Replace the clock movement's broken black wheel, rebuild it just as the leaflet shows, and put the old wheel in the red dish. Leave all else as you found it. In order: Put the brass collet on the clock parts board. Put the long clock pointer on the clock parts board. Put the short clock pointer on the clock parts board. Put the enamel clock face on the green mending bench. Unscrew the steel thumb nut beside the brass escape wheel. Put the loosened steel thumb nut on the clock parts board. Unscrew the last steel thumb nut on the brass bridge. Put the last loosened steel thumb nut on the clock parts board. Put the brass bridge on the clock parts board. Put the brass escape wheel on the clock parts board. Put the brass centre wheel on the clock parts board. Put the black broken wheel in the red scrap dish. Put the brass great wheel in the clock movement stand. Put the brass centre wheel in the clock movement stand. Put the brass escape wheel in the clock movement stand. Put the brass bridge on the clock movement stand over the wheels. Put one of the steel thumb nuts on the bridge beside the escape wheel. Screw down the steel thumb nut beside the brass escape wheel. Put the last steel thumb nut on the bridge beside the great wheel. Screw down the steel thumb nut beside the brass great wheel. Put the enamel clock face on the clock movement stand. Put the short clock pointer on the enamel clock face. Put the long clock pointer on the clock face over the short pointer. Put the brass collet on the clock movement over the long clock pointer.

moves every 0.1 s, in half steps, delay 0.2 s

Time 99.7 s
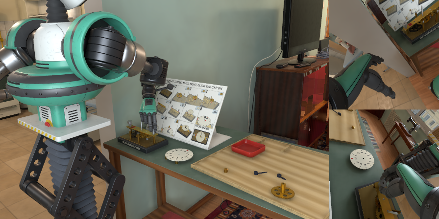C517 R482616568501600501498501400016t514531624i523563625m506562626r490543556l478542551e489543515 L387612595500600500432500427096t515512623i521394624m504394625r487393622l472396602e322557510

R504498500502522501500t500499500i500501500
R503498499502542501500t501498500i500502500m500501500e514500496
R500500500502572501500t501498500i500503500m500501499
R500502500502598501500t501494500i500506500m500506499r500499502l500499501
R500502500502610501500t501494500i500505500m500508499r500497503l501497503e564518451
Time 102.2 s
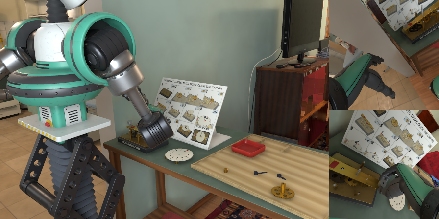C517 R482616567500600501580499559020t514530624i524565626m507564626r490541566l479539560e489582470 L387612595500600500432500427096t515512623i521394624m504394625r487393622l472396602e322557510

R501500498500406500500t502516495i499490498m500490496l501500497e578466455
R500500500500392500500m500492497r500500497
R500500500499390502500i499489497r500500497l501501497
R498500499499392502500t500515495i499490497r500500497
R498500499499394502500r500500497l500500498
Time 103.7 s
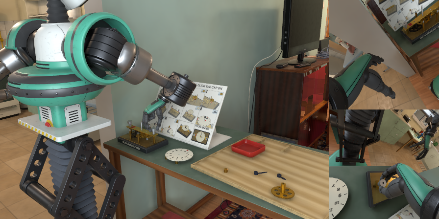C517 R482616568501600502403501476016t515532624i524563625m506562625r490542556l478541551e509555492 L388612595500600500432500427096t515512623i521394624m504394625r487393622l472396602e322557510

R502496501499390497500e440446574
R503496502499392497500
R504496500498406499500
R504496500500428500500
R504496500501456498500t501508498i499495499m500496499
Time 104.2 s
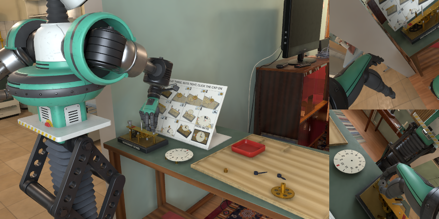C517 R482616568500600501470501405016t514531624i524563626m506562625r490542556l478541551e493544513 L387612595500600500432500427096t515512623i521394624m504394625r487393622l472396602e322557510

Rt501500500i500499500m500499500
R504498500501510498500t500499500i500501500m500501500
R503498502500530500500t501499500i500502500m500501500
R502500501502556501500t501499500i500502500m500502499e514502492
R501502498502586501500t501498500i500503500m500502499
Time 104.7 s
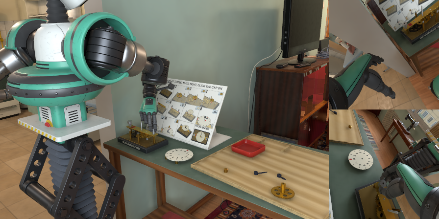C517 R482615568501600501490501400020t514529624i524564626m506564626r490542556l478541551e490543515 L387612595500600500432500427096t515512623i521394624m504394625r487393622l472396602e322557510

R501502498502606501500t500493500i500507500m500508499r500500503l500499502
R501502498502612501500m500508499r500499504l501498505
R499502497503612502500t500495500m500505499r501497504e581528422
R498500499503612502500t501498500m501500500r500499505
R498500499502612504500r500500504l500500502
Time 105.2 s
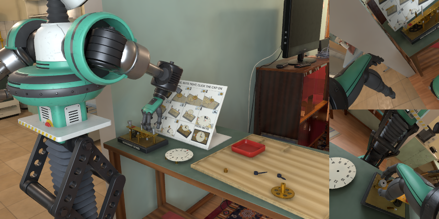C517 R483616568502600501419502442034t514523624i524572626m506573625r490541560l479540555e500547507 L388612595500600500432500427096t515512623i521394624m504394625r487393622l472396602e322557510

R499500497502614504500r500501503
R499500497503614502500r500500502l500500502e551520393
R498498499503612502500r500500502
R497498498503610502500l500500502e521522411
R495498497503608502500e488554415
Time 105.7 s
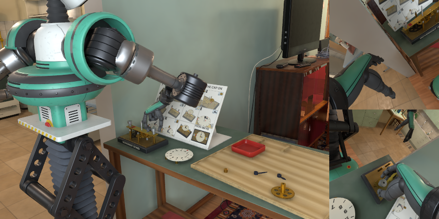C517 R483616567502600500409502541035t515522624i524572626m507572625r490540565l478539558e517554482 L388612595500600500432500427096t515512623i521394624m504394625r487393622l472396602e322557510

R496496500503608502500e464572429
R499496502504606500500
R499496502504604500500t500503500i500494499m499496500
R499494502504606500500t500504500i500493499m499495500
R499496502504610498500t500504500i500494500m500495500
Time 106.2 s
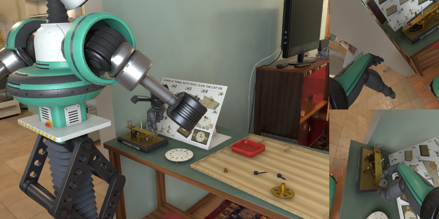C517 R482616567501600500483500599035t515522624i524572626m507572625r490540566l478539560e514566463 L387612595500600500432500427096t515512623i521394624m504394625r487393622l472396602e322557510

R499496502504614498500t500504500i500496500m500495500
R499494502504606498500t500503500i500495500m500495500
R500494500503582499500t500504500i499500500m500501500
R501496498501556498500t500504500i499501500m500502500
R501498498501528498500t500504500
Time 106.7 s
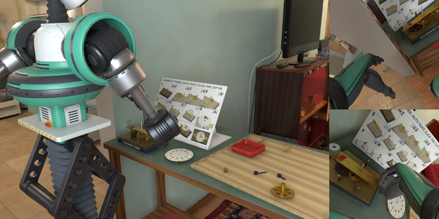C517 R482616567500600501572499569022t515528624i524565626m506565626r490540566l478539560e495580468 L387612595500600500432500427096t515512623i521394624m504394625r487393622l472396602e322557510

Rt500504500
R503498499t500501500i500498500m500499500
Rt500506498i500495499m500496499r500500499l501500499
Rt500508497i500494498m500495498r500500497l501500497
Rt500507498i499496499m500497499
Rt500509498i499495499m500497499r500500497l501500497
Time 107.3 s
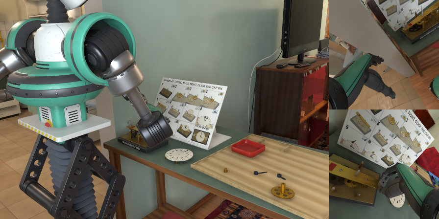C517 R482616567501600501583499555019t516531624i524565626m506565625r490540565l479539559e489582472 L387612595500600500432500427096t515512623i521394624m504394625r487393622l472396602e322557510

R503498499t501511497i499494499m500496499r500500497l501500498
Rt501512497l500500498
R502498501t501513496r500500497l500500498
Rt501515496i499493498m500495499l500500498
Rt501517495i499492498m500494498r500501497l500501498
R502498501500486500500t501517494i499492497l500501498
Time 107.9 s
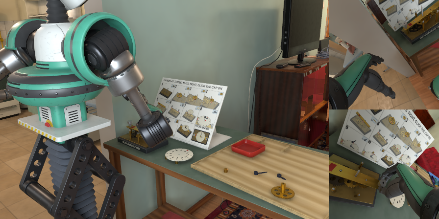C517 R482616567501600501583499555017t515531624i524564626m506564625r490540560l479539554e489582472 L387612595500600500432500427096t515512623i521394624m504394625r487393622l472396602e322557510

R503498502500466500500
R503500502500436500500r499501498l500501499
R503500502500408500500l500501499e577466454
R502498501499392502500
R502500501499388502500t502517495r500502499
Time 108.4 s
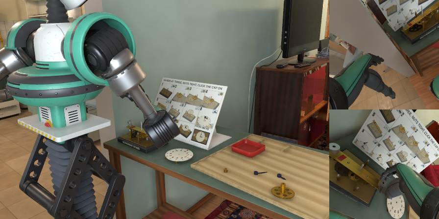C517 R482616567501600501559498581017t515531624i524563625m507563625r490542557l478541552e494580467 L387612595500600500432500427096t515512623i521394624m504394625r487393622l472396602e322557510

R502500501499390502500
R500498500499392502500
R500498500501396503500
R500498500501398503500
R500498500499396502500
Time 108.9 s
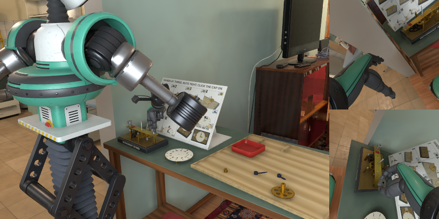C517 R483616567502600501462500593016t516532624i524564625m507563625r490543556l478541551e514566463 L388612595500600500432500427096t515512623i521394624m504394625r487393622l472396602e322557510

R500498500499392502500
R499498502498390503500i498490498
R500498500497390501500
R500496500498390499500
R500498500498390499500
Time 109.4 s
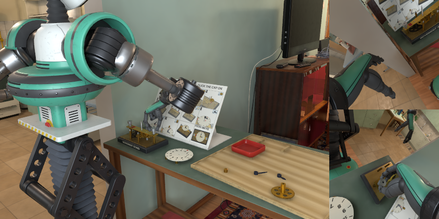C517 R483616568501600502402501519016t516533624i524565626m507563625r490543556l478541551e515558481 L388612595500600500432500427096t515512623i521394624m504394625r487393622l472396602e322557510

R501496498498390499500t500510497i499492498m500497499
R501496498498390499500e437450586
R503496499498390499500
R504496500499392497500i499493498
R503496499499402497500t502511497m500495498e458476534
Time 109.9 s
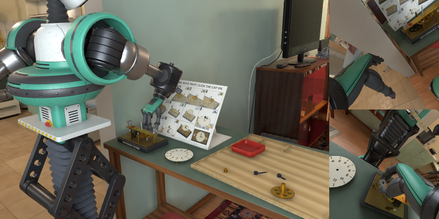C517 R482616568500600502434501425017t515532624i524564626m506564625r490543556l478541551e500548507 L387612595500600500432500427096t515512623i521394624m504394625r487393622l472396602e322557510

R503496499499426497500t503513496i499492497
R504496500498454499500t502507498i499496499m500497499
R505498498500482500500t500501500i500500501m500499500
R504498500501506498500t500499500i500501500m500501500
R504498500503528499500t500499500i500502500m500502500
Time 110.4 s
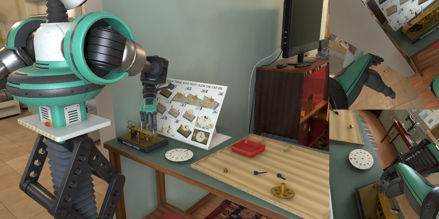C517 R482615568500600501496501400018t514531624i524564626m506565625r490543556l478541551e490543515 L387612595500600500432500427096t515512623i521394624m504394625r487393622l472396602e322557510

R500500500502554501500t500499500i500503500m500502500
R501502498502584501500t500498500i500504500m500502500
R501502498502602501500t501492500i500507500m500507500r500499502l500499502e557508464
R501502498502610501500i500505499m500506499r500498506l501498505
R498500499502612504500m500503499r500499504l500499504e581522426
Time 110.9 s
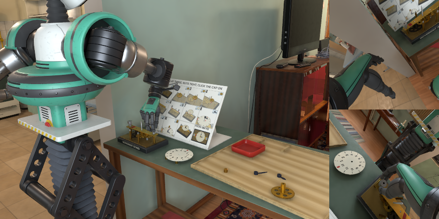C517 R483615568501600502450502414025t514529624i524568626m506569626r490543556l478541551e493544513 L388612595500600500432500427096t515512623i521394624m504394625r487393622l472396602e322557510

R499500497502610504500m500499500r500497504
R499500497502610504500r500498504l500500502
R498500496503612502500
R497500498502612501500
R498500499503612502500r500500502l500500502
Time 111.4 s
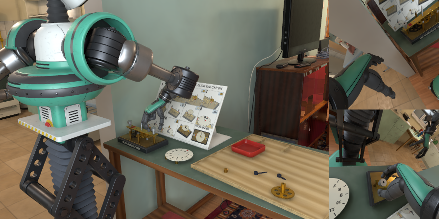C517 R483616568501600501400501499035t515522624i524572625m506572626r490539563l478540556e512550493 L388612595500600500432500427096t515512623i521394624m504394625r487393622l472396602e322557510

R497500498503610502500e524520410
R495498497503606502500r500501501e494548418
R494498499503604502500r500501501l501500501e463576428
R497498501504606500500e450576446
R497498501503608499500t500504500i500497500m500495500l501499501
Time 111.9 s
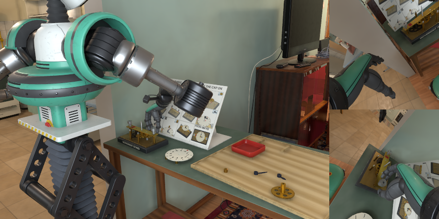C517 R483616567501600500446500584035t515522624i524572625m506572626r490540566l478540559e519558469 L388611595500600500432500427096t515512623i521394624m504394625r487393622l472396602e322557510

R497496501503608499500t500505500i500496500m500494500
R496496502504610498500i500496500m500494500
R498498503502612497500t500504500i500496500m500494499
R497496501501604498500t500504500i500496500m500494500
R497496501501580498500t500504500i500496500m500495500
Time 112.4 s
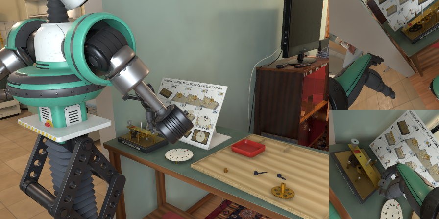C517 R483616567500600501543499590025t515527624i524568625m506566626r490540566l479539560e504575463 L388611595500600500432500427096t515512623i521394624m504394625r487393622l472396602e322557510

R497496501502548497500t500504500i500496500m500495500
R497498501501502498500t501500500i500496500m500500499
R499498502500458500500i500496500
R500500500498422499500t502507498i500499499m500495498r500500499e566472461
R500500500500400500500t501514497i499496499m499492498r500500497l500500498
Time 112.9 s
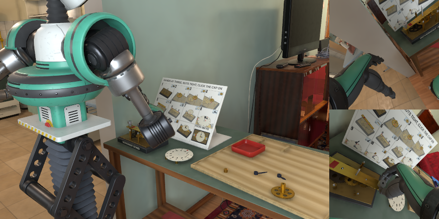C517 R482616567500600501576499566019t514528625i524563625m506562626r490540566l479539560e490581470 L388612595500600500432500427096t515512623i521394624m504394625r487393622l472396602e322557510

R501500498500390500500t501519494i499493497m499490497
R499498497500390500500i499492497r500500497l501500497
R501500498499392502500i499491497r500500497
R500498500498394503500t499516495r500500497l501501497
R501498498501398503500r500500497
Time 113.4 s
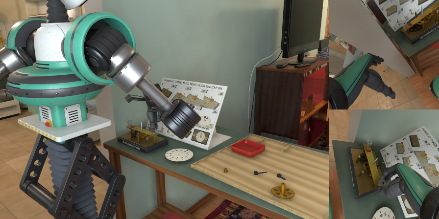C517 R483616567502600501491499600015t516532624i524564625m506560626r490540563l479539557e509571462 L388612595500600500432500427096t515512623i521394624m504394625r487393622l472396602e322557510

R501498498501398503500
R501498498499396502500r500501497l500500498
R502498501497392501500
R503496499497388501500
R503496499499388502500m500490495r499501498l500501498
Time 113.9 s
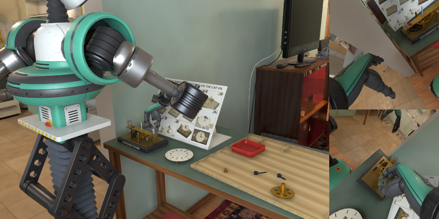C517 R483616568501600502413500549015t515532624i525564625m506561626r490541559l479540553e516560473 L387612595500600500432500427096t515512623i521394624m504394625r487393622l472396602e322557510

R502498501498390499500
R502498501498390499500
R503496499498388499500t500515495m500490496r500501499l500501499
R503496499498388496500e436448585
R503496502498390496500
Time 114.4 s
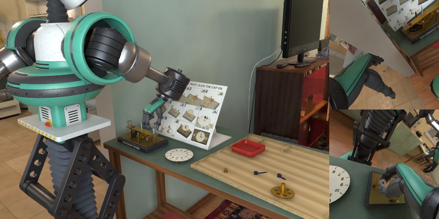C517 R482616568500600503413501450015t514532624i525564625m506561625r490542556l479541551e505552499 L387612595500600500432500427096t515512623i521394624m504394625r487393622l472396602e322557510

R505496503498392496500
R503496502498412496500
R504496500499438497500
R504498500499466497500
hold
